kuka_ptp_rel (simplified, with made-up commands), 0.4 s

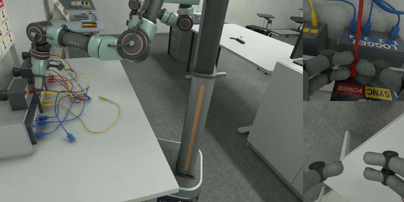R joints -14 12 124 12 -105 -75, 350 -271 168, 8 1 -100, 14 99 2, 24, tips 0 -21 129, 12 20 130, -12 20 131. L joints 10 29 88 23 -84 -57, 524 432 157, 25 10 -96, -54 84 -6, 4, tips 0 12 130, 12 -8 130, -12 -12 130. Torso joints 887. Base. Camera -32 1041 580, 15 -83 -53, -98 -20 5

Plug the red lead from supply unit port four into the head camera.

R: PTP_REL {A1 -0.15, A2 -0.07, A3 0.22, A4 -0.10, A5 -0.02, A6 -0.01}
R: GRIP(24.1)
L: PTP_REL {A1 -0.18, A2 0.17, A3 0.20, A4 0.18, A5 0.04, A6 0.10}
L: GRIP(26.1)
L: SET_thumb({thumb_x 0.0, thumb_y 12.2, thumb_z 4.4})
L: SET_index({index_x 0.0, index_y -10.4, index_z 2.4})
L: SET_middle({middle_x 0.0, middle_y -9.9, middle_z 1.8})
SET_base({forward 0.3, left 0.2, turn_left -0.02})
